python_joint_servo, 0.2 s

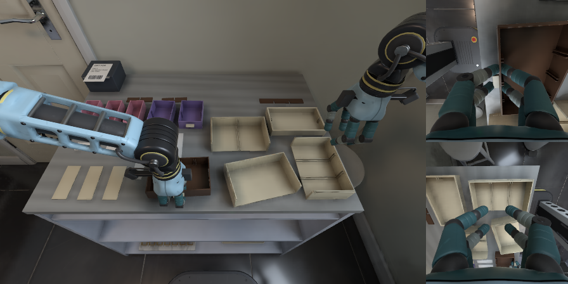R joints 83 69 -73 111 -88 101 42, 437 -305 159, 0 0 -100, -100 0 0, 27, tips 18 -22 131, 19 22 131, -19 22 131, -19 -22 131. L joints 103 36 -117 127 -94 69 90, 337 95 35, 0 1 -100, 100 0 0, 0, tips 18 10 130, 19 -2 129, -19 -12 131, -19 13 131. Torso joints 632. Base. Head 0 53. Camera 128 -1 534, 60 0 -80, 0 -100 0
right.servo_j([1.448, 1.207, -1.272, 1.941, -1.544, 1.755, 0.729])
right.gripper.move(0.027)
right.move_thumb(0.018, -0.022, 0.131)
right.move_index(0.019, 0.022, 0.131)
right.move_middle(-0.019, 0.022, 0.131)
right.move_ring(-0.019, -0.022, 0.131)
left.servo_j([1.798, 0.624, -2.046, 2.224, -1.636, 1.197, 1.566])
left.gripper.move(0.000)
left.move_thumb(0.018, 0.010, 0.130)
left.move_index(0.019, -0.002, 0.129)
left.move_middle(-0.019, -0.012, 0.131)
left.move_ring(-0.019, 0.013, 0.131)
torso.move(0.632)
base.move(0.000, 0.000, 0.000)
head.move(-0.001, 0.920)

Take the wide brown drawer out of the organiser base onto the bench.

left.servo_j([1.785, 0.620, -2.057, 2.218, -1.655, 1.187, 1.570])
left.move_thumb(0.018, -0.004, 0.123)
left.move_index(0.019, 0.017, 0.116)
left.move_middle(-0.019, 0.019, 0.112)
left.move_ring(-0.019, -0.015, 0.115)
